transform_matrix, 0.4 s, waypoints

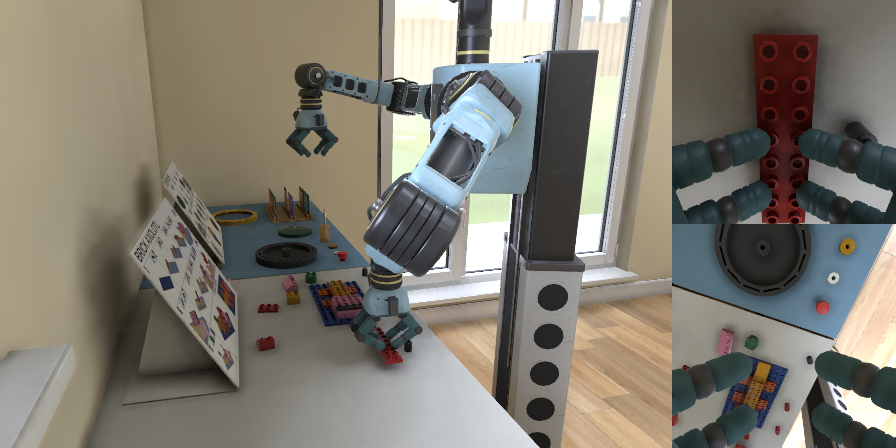R 424 -337 315, 0 0 -100, -76 -64 0, 33, tips 19 -25 109, 19 25 109, -19 25 110, -19 -24 109. L 213 166 17, 0 0 -100, -94 -33 0, 14, tips 19 15 108, 19 -15 108, -19 -15 108, -19 15 108. Base. Camera 211 1041 511, 10 -96 -27, -99 -10 -1
right matrix: 0.645 -0.765 -0.001 0.424 -0.765 -0.645 0.001 -0.337 -0.002 0.000 -1.000 0.315; gripper: 0.033; thumb: 0.019 -0.025 0.109; index: 0.019 0.025 0.109; middle: -0.019 0.025 0.110; ring: -0.019 -0.024 0.109
left matrix: 0.332 -0.943 0.002 0.213 -0.943 -0.332 -0.005 0.166 0.005 -0.001 -1.000 0.017; gripper: 0.014; thumb: 0.019 0.015 0.108; index: 0.019 -0.015 0.108; middle: -0.019 -0.015 0.108; ring: -0.019 0.015 0.108
base: 0.000 0.000 0.000

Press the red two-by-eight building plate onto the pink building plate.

right matrix: 0.645 -0.765 -0.002 0.424 -0.765 -0.645 0.001 -0.337 -0.002 0.001 -1.000 0.315; index: 0.019 0.025 0.110; ring: -0.019 -0.025 0.109
left matrix: 0.331 -0.943 0.002 0.213 -0.943 -0.331 -0.004 0.166 0.005 -0.001 -1.000 0.032; gripper: 0.000; thumb: 0.019 0.010 0.105; index: 0.019 -0.008 0.104; middle: -0.019 -0.007 0.103; ring: -0.019 0.007 0.103
